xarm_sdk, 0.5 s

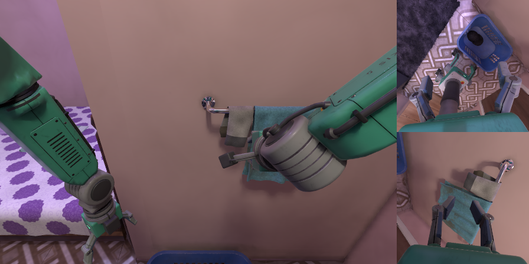R 509 -132 1129, 82 -1 -57, 57 -1 82, 35. L 434 236 874, 0 -1 -100, 81 -59 0, 116. Base. Head 0 30. Camera 134 0 1397, 86 0 -50, 0 -100 0
right.set_servo_cartesian([509.3, -132.4, 1128.5, 124.6, -0.3, 89.2])
right.set_gripper_position(253)
left.set_servo_cartesian([433.6, 236.2, 873.9, 179.8, 0.3, 54.1])
left.set_gripper_position(847)
base.move(0.0, 0.0, 0.0)
head.move(0.1, 30.0)

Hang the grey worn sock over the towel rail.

right.set_servo_cartesian([505.2, -132.4, 1128.9, 124.8, -0.2, 89.0])
left.set_servo_cartesian([434.2, 236.3, 873.5, 179.9, 0.2, 54.1])
base.move(-0.1, -0.1, 0.0)
